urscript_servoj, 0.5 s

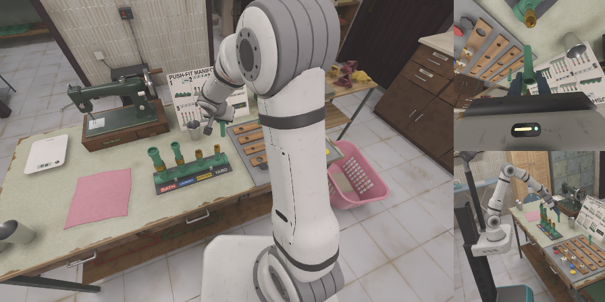R joints -25 25 114 -49 26 82, 597 176 250, 48 -13 -87, 25 97 0, 28. Torso joints 580. Camera -1 151 805, 62 1 -78, 1 -100 0
servoj([-0.4440, 0.4366, 1.9858, -0.8523, 0.4451, 1.4324])
rq_move(189)
set_torso([0.580])

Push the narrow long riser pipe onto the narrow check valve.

servoj([-0.6923, 0.4048, 2.0074, -0.8375, 0.5741, 1.6311])
rq_move(214)
